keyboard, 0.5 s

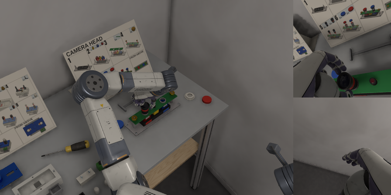R 438 823 397, 0 100 0, 95 0 30, 96, tips 15 -12 123, 21 106 124, 4 106 125, -13 107 122, -28 104 102. L -4 982 913, 1 100 0, 89 -1 -45, 43, tips 16 -17 124, 24 -76 125, 6 -75 125, -10 -40 66, -21 -39 59. Base. Camera 1097, 0 72 70, 100 0 0

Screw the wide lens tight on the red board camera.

L> s1 q54
